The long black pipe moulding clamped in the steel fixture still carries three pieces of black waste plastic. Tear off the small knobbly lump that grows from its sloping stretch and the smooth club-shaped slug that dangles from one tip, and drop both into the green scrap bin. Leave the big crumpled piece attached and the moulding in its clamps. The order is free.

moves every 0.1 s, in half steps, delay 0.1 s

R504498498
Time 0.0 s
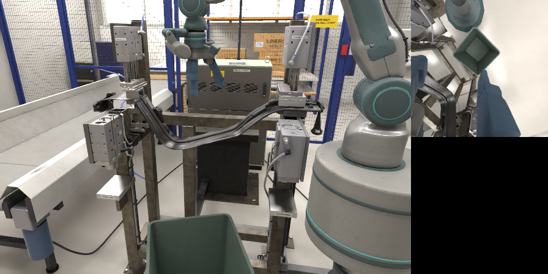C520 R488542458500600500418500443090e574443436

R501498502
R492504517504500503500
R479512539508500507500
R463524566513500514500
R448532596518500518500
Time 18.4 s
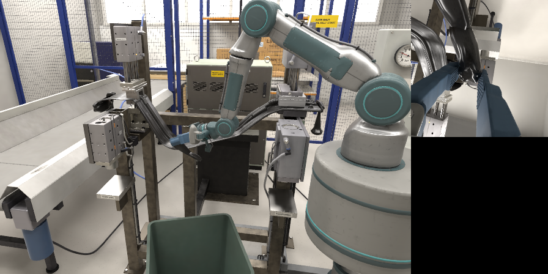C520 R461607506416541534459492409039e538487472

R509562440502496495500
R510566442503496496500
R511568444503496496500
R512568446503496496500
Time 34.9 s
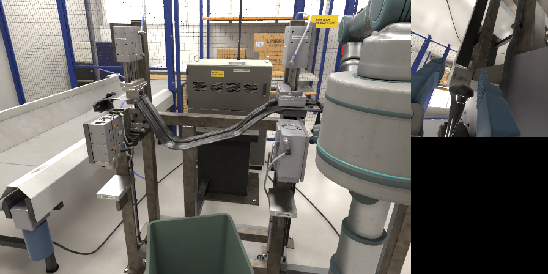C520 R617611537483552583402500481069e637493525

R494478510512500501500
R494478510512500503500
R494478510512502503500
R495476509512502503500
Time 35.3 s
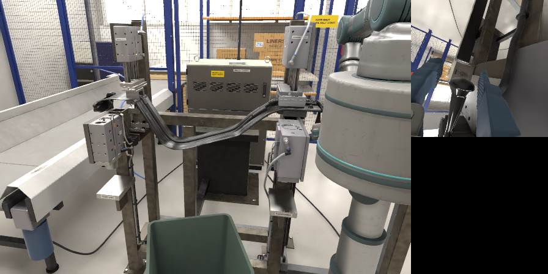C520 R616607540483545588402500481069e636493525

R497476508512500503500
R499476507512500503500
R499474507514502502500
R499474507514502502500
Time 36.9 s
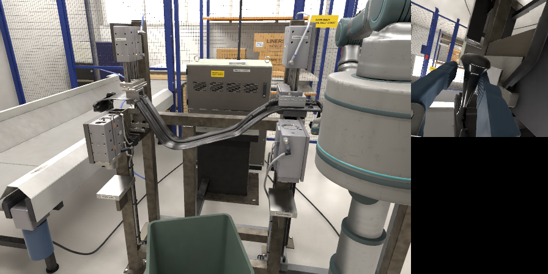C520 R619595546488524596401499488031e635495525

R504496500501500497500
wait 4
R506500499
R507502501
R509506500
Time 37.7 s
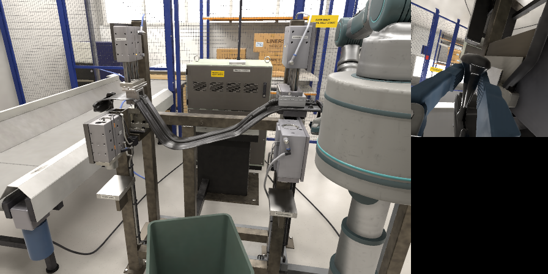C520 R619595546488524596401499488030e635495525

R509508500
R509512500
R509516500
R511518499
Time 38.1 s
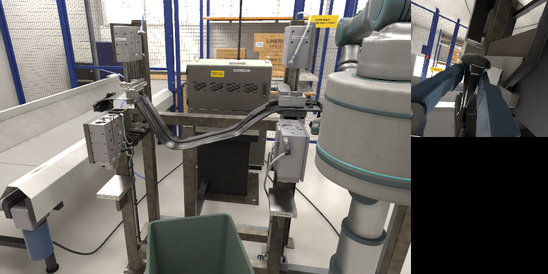C520 R619595546488523597401499488030e635496525

R512522501
hold
hold
R515522499498500501500
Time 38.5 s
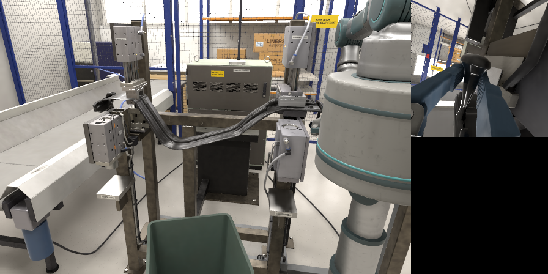C520 R619595546489523597401500488030e635496525

R518522500498502501500
R521524499
R525524497496504500500
R528526498496506500500
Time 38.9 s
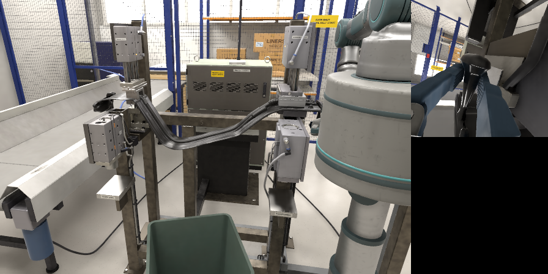C520 R619595546489522597401500489030e636496524

R530526497
R533526495496506497500
R538526495
hold
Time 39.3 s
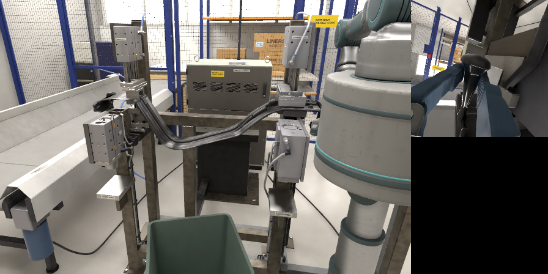C520 R619595546490521597401499490030e636497524

R506500499500500500500
hold
hold
R509500500
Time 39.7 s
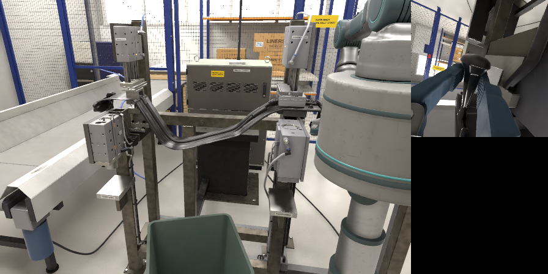C520 R619595546490521597401499490030e634497525

R509500500500500500500
hold
R506502499501498493500
R506504499502496486500
R510506498501496479500
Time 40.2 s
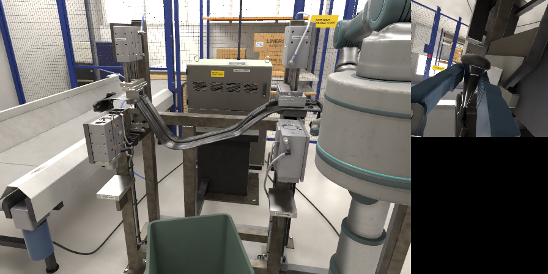C520 R619595546490521597401501489030e634497525

R510508498502494477500
R510510498502494477500
R512512497502494477500
R514514496502496477500
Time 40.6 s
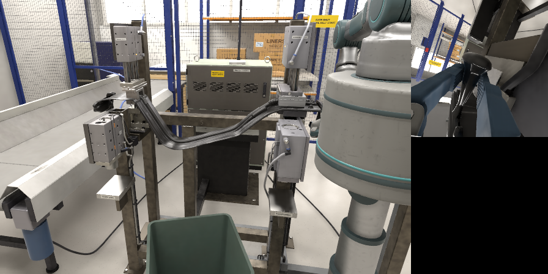C520 R618595546489521597402514486030e634497525

R514516496502496477500
hold
R516514497500498491500
hold
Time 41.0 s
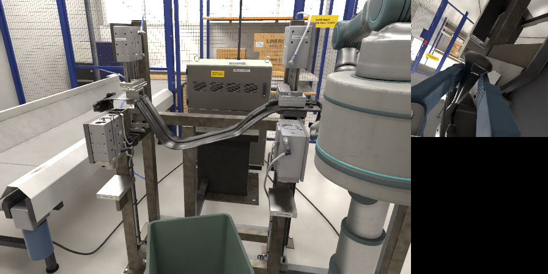C520 R618595546489520597404524485031e634498525

hold
R526522494
R533528495
R535530494
R535528494
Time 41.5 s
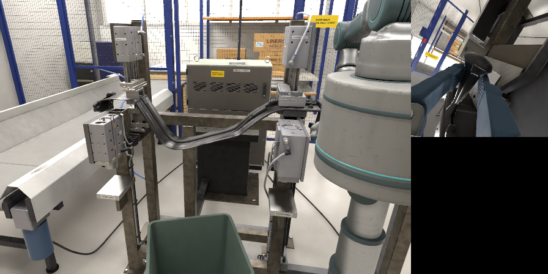C520 R618596546488519597404524484031e636499524

R507500501500500500500
hold
hold
hold
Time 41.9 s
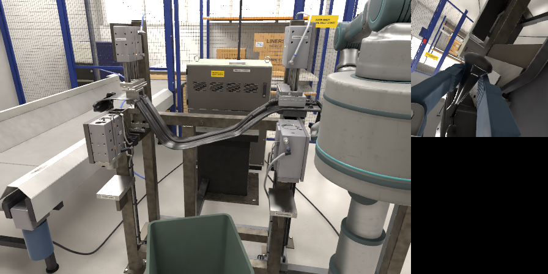C520 R618596546488519597404523484031e635499524

R510500502
R508502503
R519516507500500496500
R532536511501502493500
R535542512
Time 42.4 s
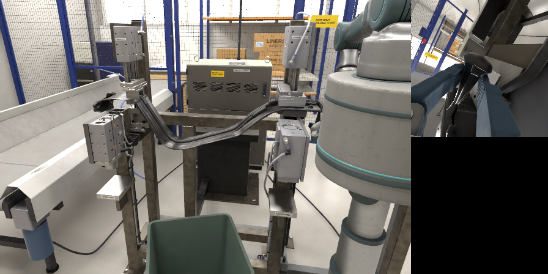C520 R618596546488519597404523484031e636499524

R507502506500500500500
R507502506
R510502506
R510502506
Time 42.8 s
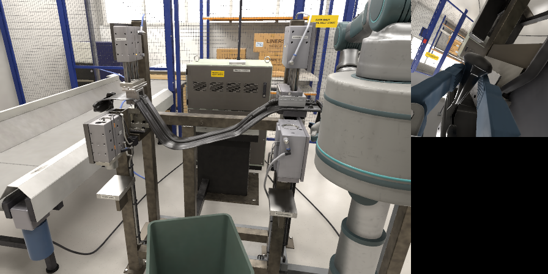C520 R618596546488519598404522484030e635499524

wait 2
R512504506
R514506507501500497500
R518508505500500496500
R520512504
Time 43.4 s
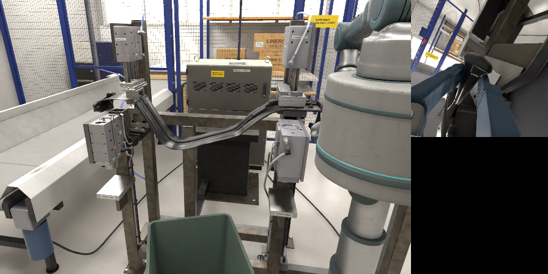C520 R618596546488519598404522484030e635499524

R522514505501502493500
R526516503
hold
R526516503501502493500
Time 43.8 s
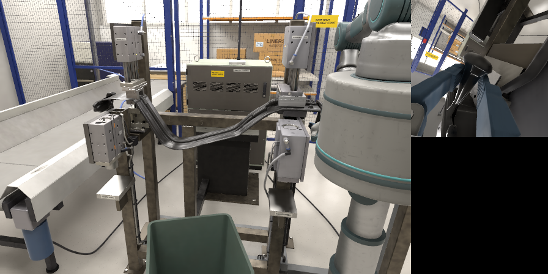C520 R618596546488518598404522484030e636499524

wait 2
R526518503
R526522503
R526528503e513524494
hold
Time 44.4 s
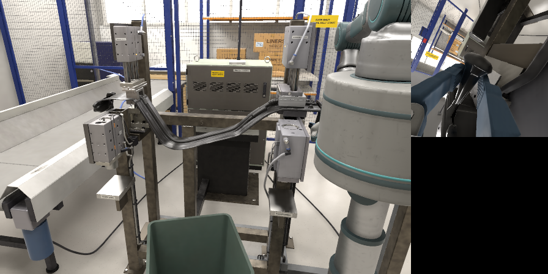C520 R618596546488518598404523484030e636499524

hold
R505500502500500500500
hold
R505500502
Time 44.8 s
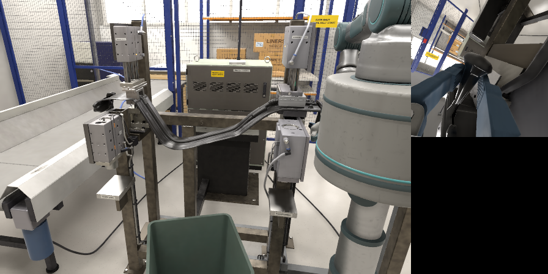C520 R618596546488518598404522484030e635500524

hold
hold
R505504496497500499500
R502506490
R504508485496500500500
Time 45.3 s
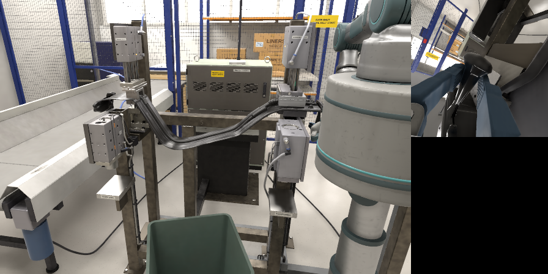C520 R618596546488518598404522484030e634500524

R501510479493500499500
hold
hold
R501512473491500500500
